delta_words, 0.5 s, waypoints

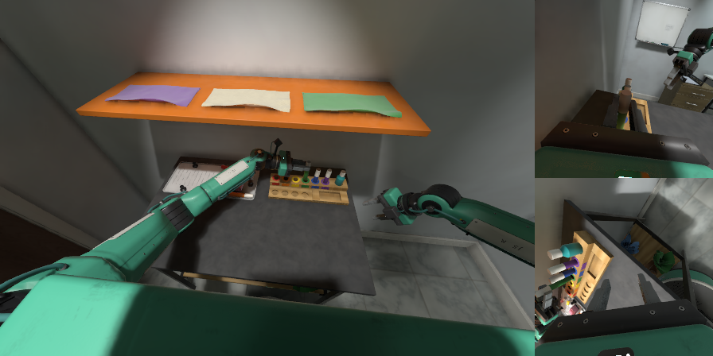R 384 575 344, -31 87 38, 54 50 -68, 50. L 166 539 538, 98 17 -1, -1 0 -100, 19. Base. Head 6 49. Camera 669, 0 75 66, 100 0 0

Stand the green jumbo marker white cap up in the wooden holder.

R right 0 L right 4 down 9 near 2 close 7 B500500500
